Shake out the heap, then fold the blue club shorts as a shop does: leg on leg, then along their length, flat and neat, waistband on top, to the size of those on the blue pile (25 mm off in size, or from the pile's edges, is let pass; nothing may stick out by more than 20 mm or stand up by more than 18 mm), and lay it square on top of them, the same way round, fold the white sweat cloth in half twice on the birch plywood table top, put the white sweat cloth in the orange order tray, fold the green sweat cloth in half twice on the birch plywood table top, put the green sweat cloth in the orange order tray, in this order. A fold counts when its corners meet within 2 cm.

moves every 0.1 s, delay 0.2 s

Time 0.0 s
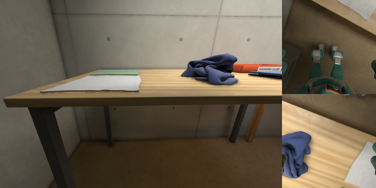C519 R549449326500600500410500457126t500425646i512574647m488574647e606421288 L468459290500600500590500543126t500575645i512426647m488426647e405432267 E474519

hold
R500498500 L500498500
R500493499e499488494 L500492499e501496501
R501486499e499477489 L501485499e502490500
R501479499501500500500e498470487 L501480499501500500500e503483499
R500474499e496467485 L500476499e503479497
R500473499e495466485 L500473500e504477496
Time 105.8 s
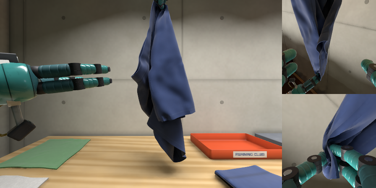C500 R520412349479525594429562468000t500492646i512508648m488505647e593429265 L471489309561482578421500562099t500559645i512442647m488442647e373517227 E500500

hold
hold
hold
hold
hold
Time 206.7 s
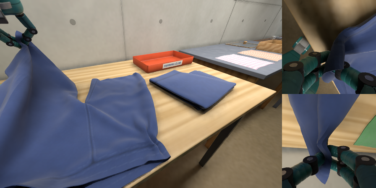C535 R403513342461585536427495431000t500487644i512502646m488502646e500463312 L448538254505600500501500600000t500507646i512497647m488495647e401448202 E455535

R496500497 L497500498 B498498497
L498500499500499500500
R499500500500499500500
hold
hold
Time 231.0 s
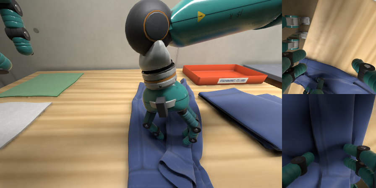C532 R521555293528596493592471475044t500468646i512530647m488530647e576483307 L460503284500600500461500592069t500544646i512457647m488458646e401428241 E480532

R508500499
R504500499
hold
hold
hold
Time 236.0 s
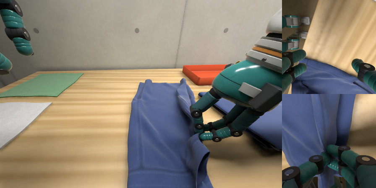C532 R534545289470595507592531477000t500495645i512504647m488504647e626484278 L460503284500600500461500592069t500544646i512457647m488458646e401428241 E480532

R504504499501500505500e510526474
R506506499502501507500e513515470
R507509499503501510500
R507510498503500509500
R505507499503500507500t500530480
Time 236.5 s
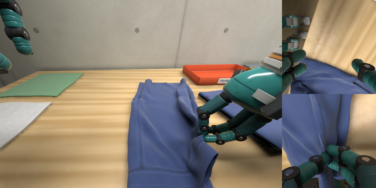C532 R537547289460591510588541476000t500495645i512504647m488504647e634493262 L460503284500600500461500592069t500544646i512457647m488458646e401428241 E480532

R502504500502500504500
hold
hold
hold
hold
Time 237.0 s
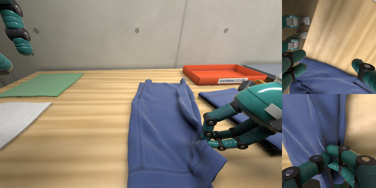C532 R538549288452587513584550478000t500495645i512504647m488504647e637492257 L460503284500600500461500592069t500544646i512457647m488458646e401428241 E480532

R501501500
R503502500500500499500
R505503500499500498500
R506505500499500498500
R506505501499500498500
R507505501499500497500
R507504501499500497500
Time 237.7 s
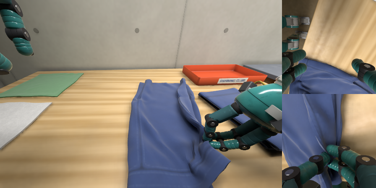C532 R541551288454588512585547477000t500495645i512504647m488504647e637491257 L460503284500600500461500592069t500544646i512457647m488458646e401428241 E480532

R506504501499500497500
R505504500
R504503500500500499500
hold
hold
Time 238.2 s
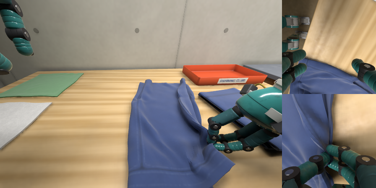C532 R544553289458590511587543477000t500495645i512504647m488504647e638490257 L460503284500600500461500592069t500544646i512457647m488458646e401428241 E480532

hold
Rt500526483i500480488m500479488
Rt500508493i500496495m500496495
Rt500487499i500515499m500515499
Rt500479501i500521500m500521500
Rt500477502i500522501m500522501
Rt500487502i500512501m500512501
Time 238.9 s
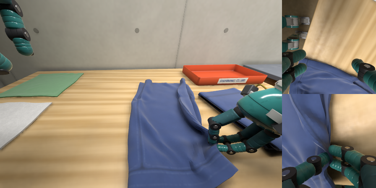C532 R544554289458590511587543477021t500481645i512519646m488518646e638490257 L460503284500600500461500592069t500544646i512457647m488458646e401428241 E480532

Rt500496500i500504500m500504500
hold
R500501500t500501500i500499500
hold
R500501500
hold
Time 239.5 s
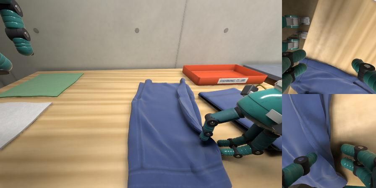C532 R544554289458590511587543477035t500473646i512525646m488526647e638490256 L460503284500600500461500592069t500544646i512457647m488458646e401428241 E480532

R500501500
hold
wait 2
R507495499
R514489498500500499500
R513484498500500497500
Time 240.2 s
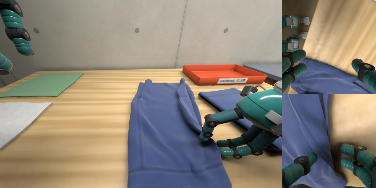C532 R544554289458590511587543477035t500473646i512525646m488526647e639488256 L460503284500600500461500592069t500544646i512457647m488458646e401428241 E480532

R509481499499500495500
R504479502497500492500e496500510
R500478506497500490500e487531513
R498479509497500489500e482530523
R498481511497500488500e480511533
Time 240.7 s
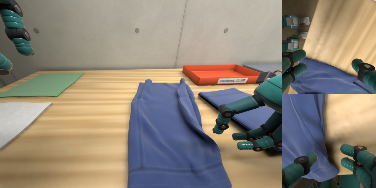C532 R551544289467594509591534475035t500474646i512525646m488526647e639485259 L461503285500600500461500592069t500544646i512457647m488458646e402428242 E480532

R498484512497500490500e482501530
R498488510498500493500e486500522
hold
R500499501
hold
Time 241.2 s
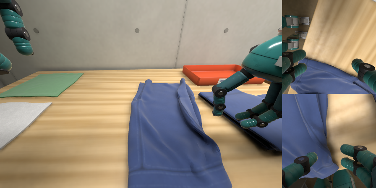C532 R548534294484599505595517475035t500474646i512525646m488526647e629486271 L458502284500600500461500592069t500544646i512457647m488458646e400427240 E480532

hold
R495495508499500497500t500496500i500504500m500504500
R491488517498500494500t500492500i500508500m500507500
R486483529498500492500t500493500i500507500
R482481536497500490500e461489544
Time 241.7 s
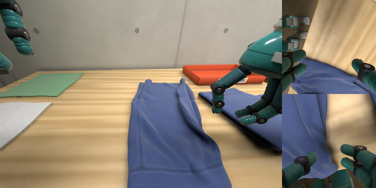C532 R548534296486599504596514474039t500472646i512527647m488528647e626488277 L460503284500600500461500592069t500544646i512457647m488458646e401428241 E480532

R480483539497500489500e459475544
R480487540497500488500e458471539
R480493540497500488500e457472534
R480498540497500488500e456473529
R481502541497500488500e453475525
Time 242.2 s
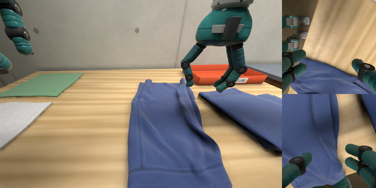C531 R538529316507600497596493473050t500466646i512533647m488533647e603480298 L459505285500600500462500592069t500544646i512457647m488458646e400431242 E480532

R481503541498500488500e451476521
R485505534499500491500e458482515
R489505524499499494500e468489509
R495503513500499497500e483494504
R498502504501500499500
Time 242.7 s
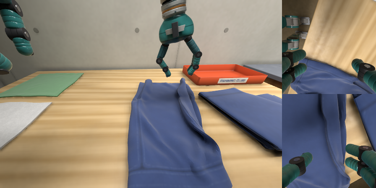C532 R529528337528596492593471475050t500466646i512533647m488533647e580467308 L460503284500600500461500592069t500544646i512457647m488458646e401428241 E480532

R500501500
hold
R501501499
R504504498t500505499i500497499m500496499
R507508496500500499500t500502500i500498500m500498500
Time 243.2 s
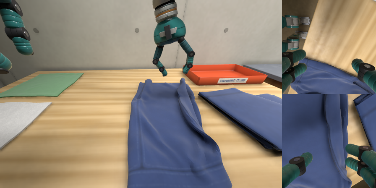C532 R529528338529596492592470475050t500466646i512533647m488533647e579466309 L460503284500600500461500592069t500544646i512457647m488458646e401428241 E480532

R510513493t500506499i500495500m500495500
R512517491499500499500t500500501i500500501m500501500
R513519492499500499500t500499500m500501500
R512521492500500499500i500501500m500501500
R510522493500500498500t500499500
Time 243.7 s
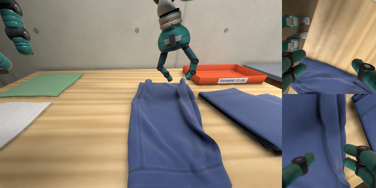C532 R534535334530595492592469475044t500470646i512530647m488530646e584470307 L460503284500600500461500592069t500544646i512457647m488458646e401428241 E480532

R508523495
R504523497500500499500
R502524499500500499500
R501525499
R503524499
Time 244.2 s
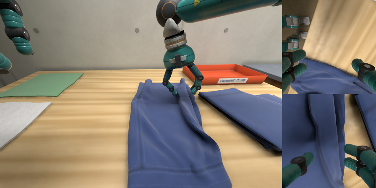C532 R538548332533594492591466475045t500468645i512530647m488530646e585475306 L460503284500600500461500592069t500544646i512457647m488458646e401428241 E480532

R508515498
R513505496
R514500496500500500500
R511500497
R506500498
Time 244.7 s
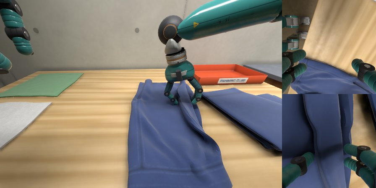C531 R542557331533594491591466474045t500468645i512530647m488530646e588481304 L459505285500600500462500592069t500544646i512457647m488458646e400431242 E480532

R502500499
hold
hold
R500500501500500499500t500503500i500497500m500497500
Rt500505500i500495500m500496500
R499500500499500498500t500505500m500496500
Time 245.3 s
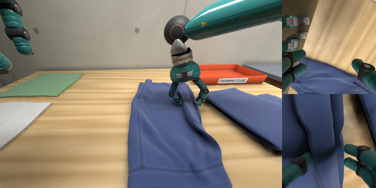C532 R545555330533594491591466476045t500469645i512530647m488530646e590478305 L460503284500600500461500592069t500544646i512457647m488458646e401428241 E480532

R498500500499500496500t500505500i500495500m500496500
R498500500499500496500t500505500i500495500m500496500
R499500500499500496500t500505500i500495500m500496500
R499500500499500496500t500505500i500495500m500496500
R499500501499500496500t500505500i500495500m500496500
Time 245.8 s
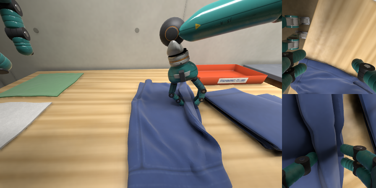C532 R544555330539592490588460476029t500477645i512522646m488524646e586479306 L460503284500600500461500592069t500544646i512457647m488458646e401428241 E480532

R498500501499500497500t500505500i500495500m500496500
R498500500499500497500t500505500i500495500m500496500
R499499500499500497500t500505500i500495500m500496500
R499500500t500505500i500495500m500496500
R500500500500500499500t500505500i500495500m500496500
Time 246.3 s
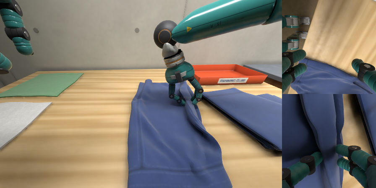C532 R543554330544589488586454477016t500484645i512516647m488519646e581479307 L460503284500600500461500592069t500544646i512457647m488458646e401428241 E480532

Rt500505500i500495500m500496500
Rt500505500i500495500m500496500
Rt500505500i500495500m500496500
Rt500505500i500494500m500496500
Rt500505500i500494500m500496500
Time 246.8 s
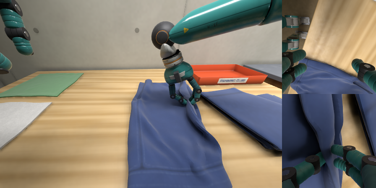C532 R543554330545588488585453477003t500491646i512510647m488513646e581479307 L460503284500600500461500592069t500544646i512457647m488458646e401428241 E480532

Rt500506499i500493499m500495500
Rt500502499i500492499m500495500
Ri500495498m500494500
Ri500496498m500493499
Rm500492499
Ri500495498m500494498
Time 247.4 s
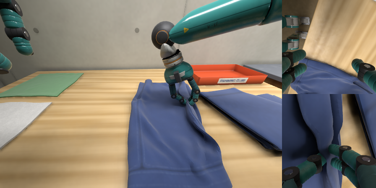C532 R543554330545588488585453477000t500491647i512507648m488507648e581479307 L460503284500600500461500592069t500544646i512457647m488458646e401428241 E480532

Rt500514493i500487494m500490495
Rt500526486i500478489m500482490
R500496501500500502500t500534478i500472484m500475485
R501490501501499505500
R501485500502499508500t500531479
R501484500503500511500
